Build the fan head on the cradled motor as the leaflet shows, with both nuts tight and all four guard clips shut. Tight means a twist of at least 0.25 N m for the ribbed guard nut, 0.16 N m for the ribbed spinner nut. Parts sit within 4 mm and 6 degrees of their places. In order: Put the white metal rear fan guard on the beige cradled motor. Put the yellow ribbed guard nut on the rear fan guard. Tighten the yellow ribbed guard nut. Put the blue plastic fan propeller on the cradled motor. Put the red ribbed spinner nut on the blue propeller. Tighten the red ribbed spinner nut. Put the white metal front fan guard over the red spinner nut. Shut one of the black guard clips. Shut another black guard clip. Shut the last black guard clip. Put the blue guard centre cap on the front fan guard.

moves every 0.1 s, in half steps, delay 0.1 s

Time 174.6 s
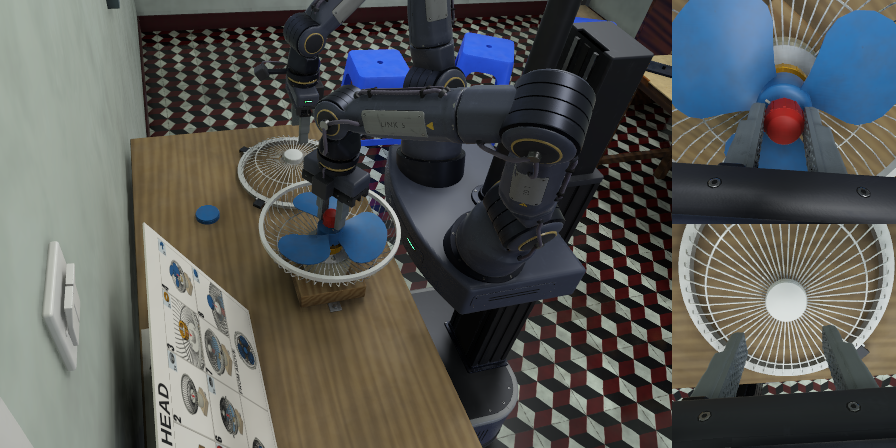C545 R501693515500600500473500596059e554586546 L518684435500600500578500437029e577594392

hold
hold
hold
hold
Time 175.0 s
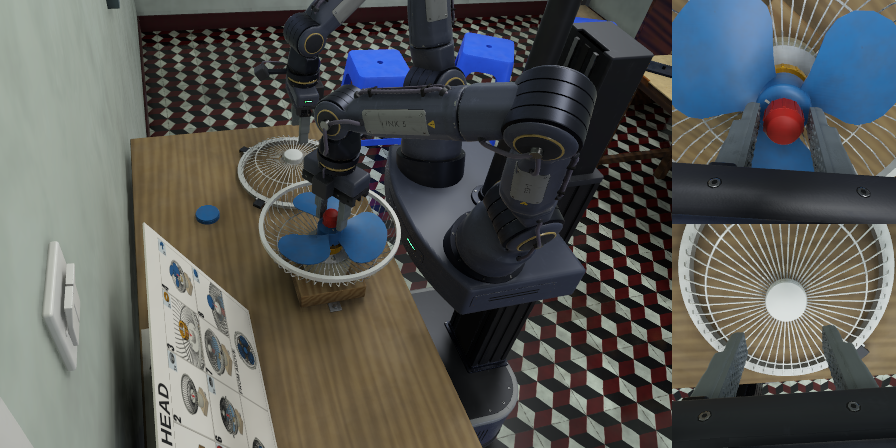C545 R501693515500600500473500596059e555586546 L519683435500600500578500437045e577593394

L500500500
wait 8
L503498500500500500496
hold
hold
hold
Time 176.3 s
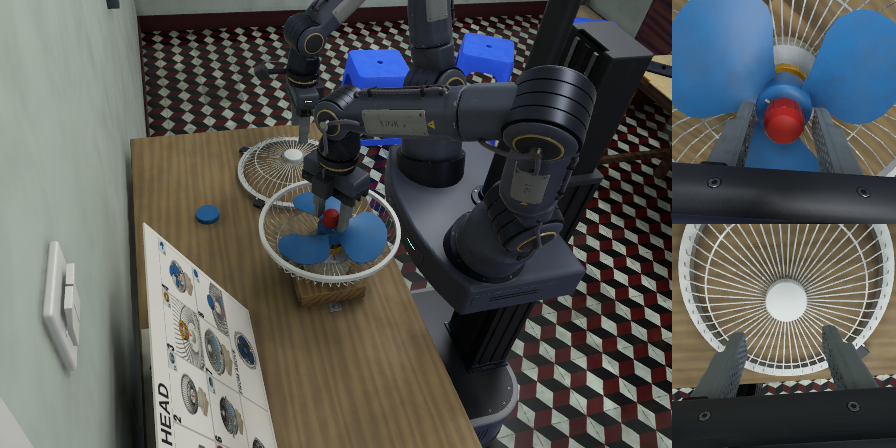C545 R501693515500600500473500596059e555586546 L518683435501600500578500437045e577593393

hold
L501498501500500500496
hold
L501500501499500501496
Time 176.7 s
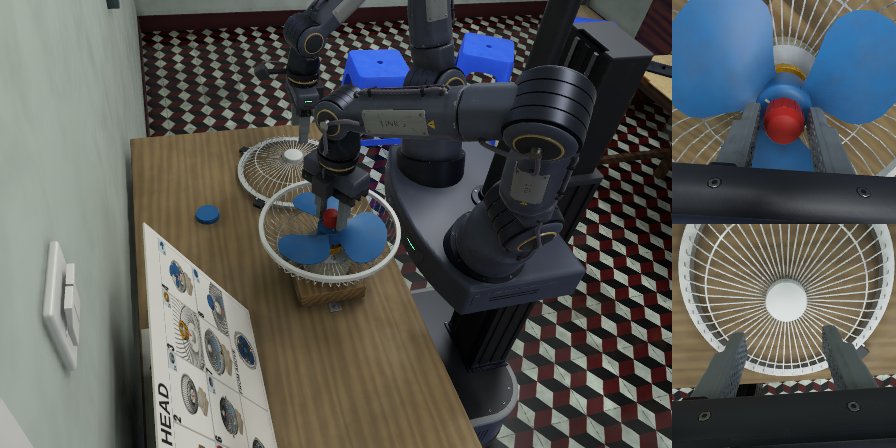C545 R501693515500600500473500596059e555586546 L518683435501600500578500437037e577593394

hold
L503500500500500500496
L501498499
L501498499500500500496
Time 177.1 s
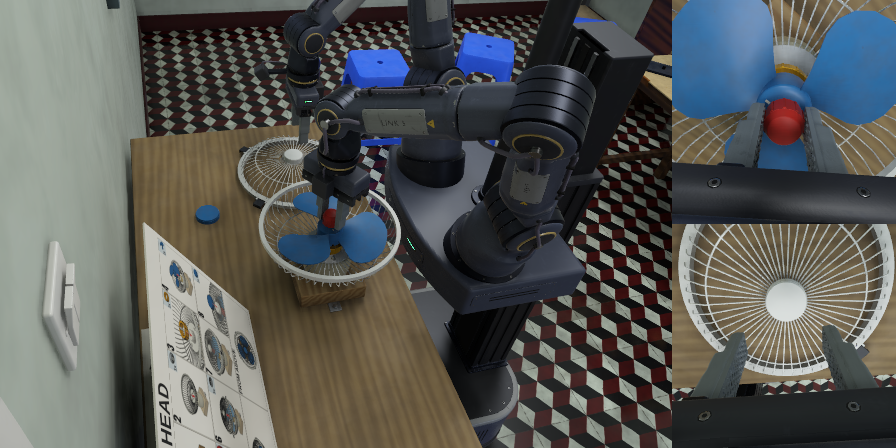C545 R501693515500600500473500596059e555586546 L518684435501600500578500437030e577593394

hold
hold
hold
hold
hold
L501498501
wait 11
L503498500501506501500
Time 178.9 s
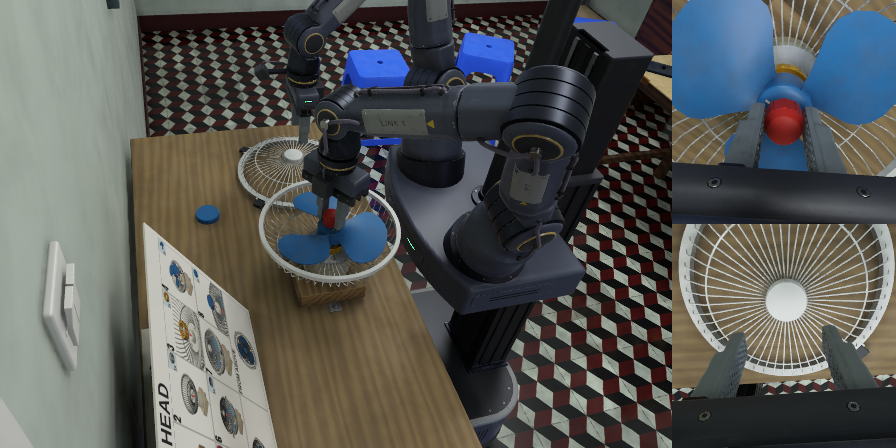C545 R501693515500600500473500596059e555586546 L518684435500600500578500437029e577593394

L503498500501518501500
L503498500500528500500
L501498501500532500500
L501498501500532500506
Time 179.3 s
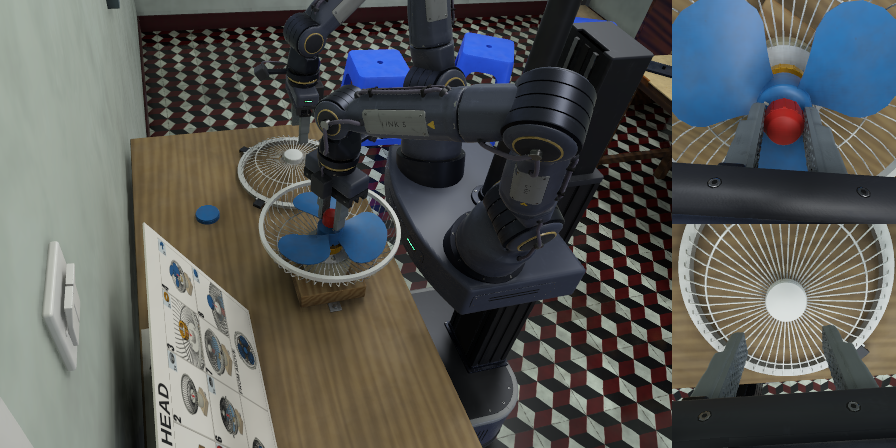C545 R501693515500600500473500596059e555586546 L518684435500600500564500423029e577594393

L501498501500532500500
L503498500500532500500
L503498500500532500500
L503498500500532500500
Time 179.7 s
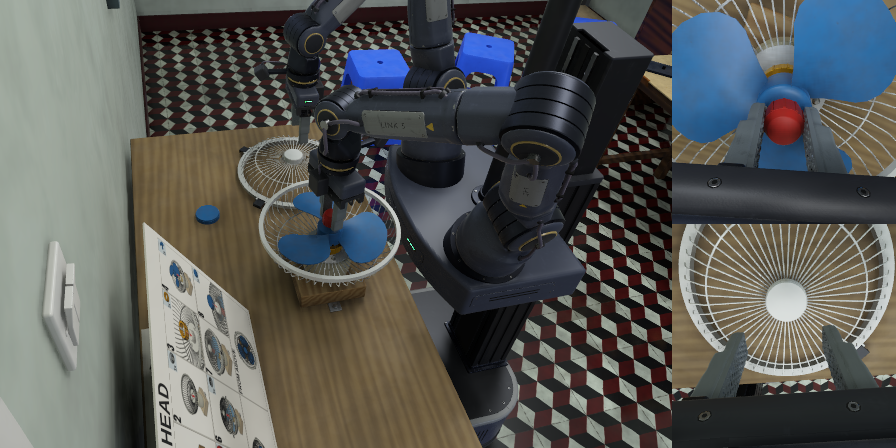C545 R501693515500600500473500596059e555586546 L519684435500600500544500410029e576594392

L503498500500534500500
L503498500500532500500
L501498501500532500500
L501498501500532500500
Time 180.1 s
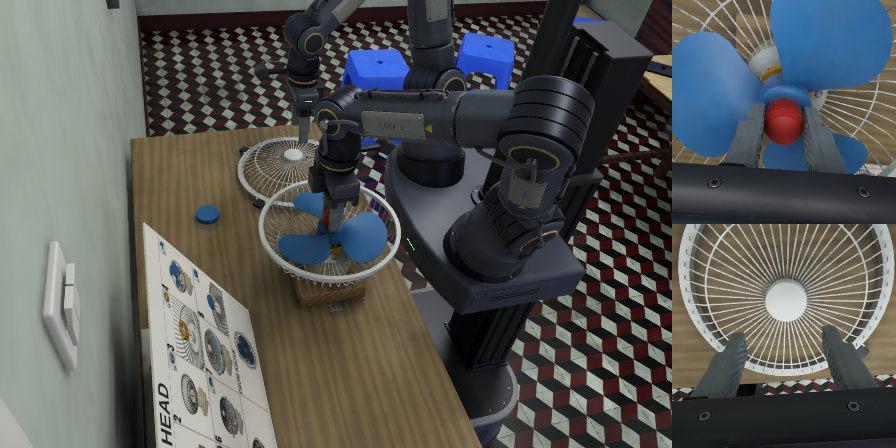C545 R501693515500600500473500596059e555586546 L519684435500600500522500402029e576595391

L501498501500532500500
L501498499500532500500
L501498499500532500500
L501498499500532500500
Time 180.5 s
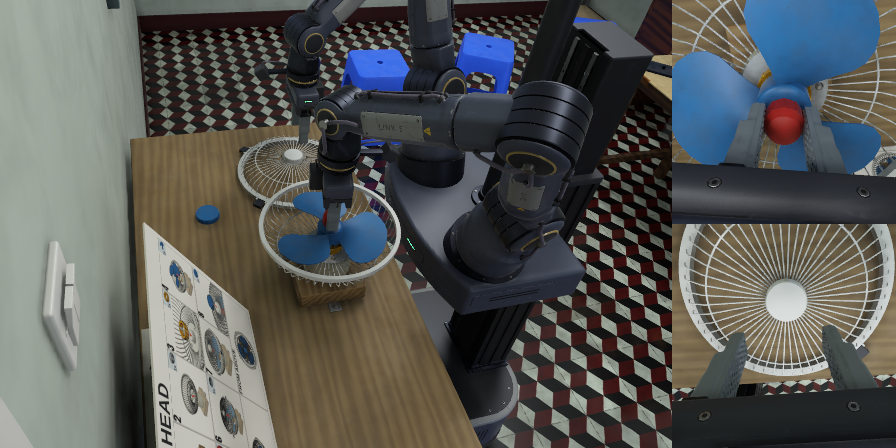C545 R501693515500600500473500596059e555586546 L519684435500600500499500400029e575596389

L501498501500532500500
L501498501500526500500
hold
hold
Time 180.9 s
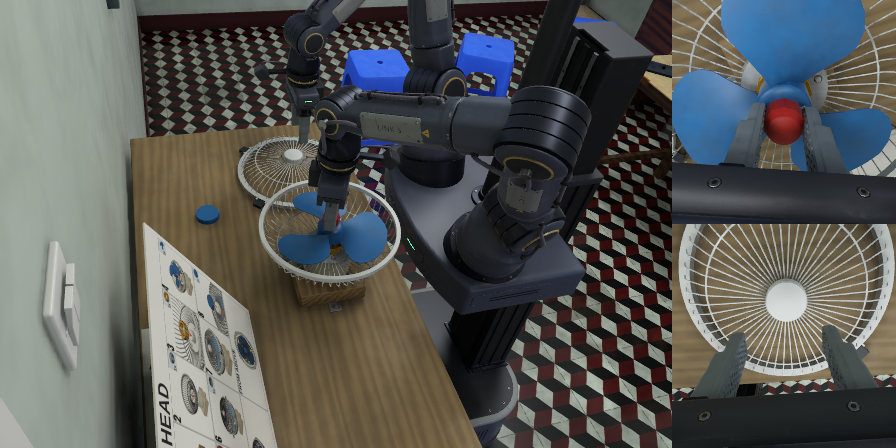C545 R501693515500600500473500596059e555586546 L519684435500600500484500401029e575597388

hold
L501498501501508501500
L501498501501528501500
L503498500500542500500
